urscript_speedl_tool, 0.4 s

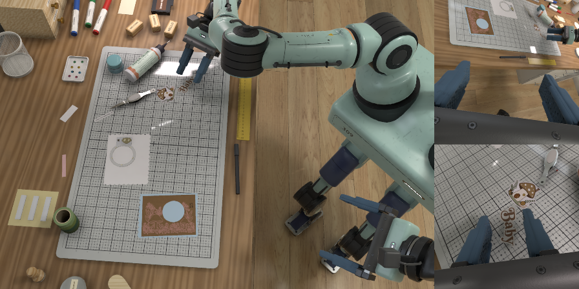R -50 981 705, -41 61 -68, -86 0 52, 43. L 235 760 221, -66 56 50, 36 -35 87, 94. Camera 1771, 2 89 45, 100 -3 0

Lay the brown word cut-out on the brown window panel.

speedl(in_tool([-0.011, 0.000, 0.020, 0.02, 0.00, -0.01]), a=5) # right
rq_move(154) # right
speedl(in_tool([0.000, 0.000, 0.000, 0.00, 0.00, 0.00]), a=5) # left
rq_move(0) # left
